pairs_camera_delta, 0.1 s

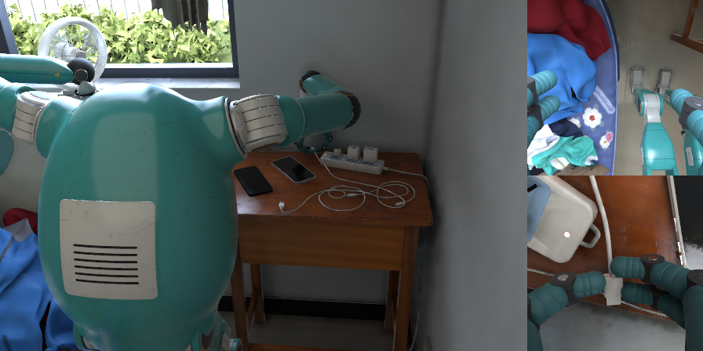R 156 -74 1757, 6 87 50, -98 15 -16, 7, tips 0 -16 130, 12 5 132, -12 12 131. L -469 -71 1566, 5 87 50, 99 2 -13, 95, tips 0 57 146, 12 -56 146, -12 -56 146. Base. Camera 1585, -5 -87 -50

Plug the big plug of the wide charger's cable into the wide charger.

R: position x=+17 y=-33 z=-31 rotation rx=+2.6 ry=-3.0 rz=-5.8 grip=-7 thumb thumb_x=+0 thumb_y=+6 thumb_z=-3 index index_x=+0 index_y=-5 index_z=-3 middle middle_x=+0 middle_y=-5 middle_z=-2 | L: position x=+0 y=+0 z=+0 grip=+1 thumb thumb_x=+0 thumb_y=+0 thumb_z=+1 index index_x=+0 index_y=+0 index_z=+0 middle middle_x=+0 middle_y=+0 middle_z=+0 | base forward=+0 left=+0 turn_left=+0.0
